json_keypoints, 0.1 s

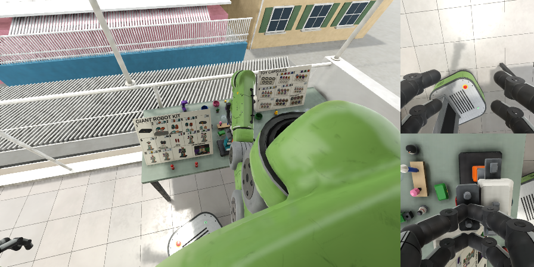R 426 -469 239, 1 -2 -100, -93 38 -1, 0, tips 19 -4 145, 18 5 146, -18 5 146, -18 -4 146. L 360 495 230, 0 -1 -100, 87 -50 0, 57, tips 19 36 147, 18 -37 146, -18 -37 147, -18 36 147. Base. Camera 91 -37 847, 48 -32 -82, -55 -84 0
{"right": {"points": [425.2, -466.9, 358.6, 435.1, -472.9, 238.8, 416.6, -465.4, 238.5], "thumb": [18.6, -4.0, 145.5], "index": [18.4, 5.1, 146.0], "middle": [-18.4, 5.3, 145.9], "ring": [-18.4, -4.0, 145.9]}, "left": {"points": [360.8, 495.6, 349.9, 393.5, 475.5, 230.0, 327.1, 513.5, 229.9], "thumb": [18.8, 36.0, 146.9], "index": [18.4, -36.6, 146.2], "middle": [-18.4, -36.7, 146.9], "ring": [-18.4, 36.0, 146.7]}, "base": [0.0, 0.0, 0.000]}

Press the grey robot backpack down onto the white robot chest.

{"right": {"points": [425.5, -467.9, 349.1, 434.6, -472.2, 229.1, 416.1, -464.7, 229.1], "thumb": [18.6, 21.5, 129.2], "index": [18.4, -32.2, 119.5], "middle": [-18.4, -31.8, 119.3], "ring": [-18.4, 32.9, 119.4]}, "left": {"points": [361.8, 494.5, 350.4, 394.8, 474.4, 230.4, 327.6, 512.8, 230.4], "index": [18.4, -36.7, 146.2], "middle": [-18.4, -36.6, 147.0], "ring": [-18.4, 35.9, 146.8]}, "base": [-0.1, -0.2, 0.000]}
